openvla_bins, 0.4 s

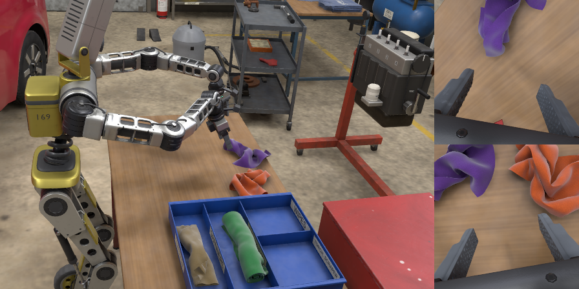R 32 -14 2016, 28 76 59, 35 49 -80, 76. L 11 -117 2179, 9 84 53, -67 45 -59, 79. Base. Camera 1130, 7 -87 -49

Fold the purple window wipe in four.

128 115 145 133 129 114 160 128 119 135 133 171 153 168 128 128 128
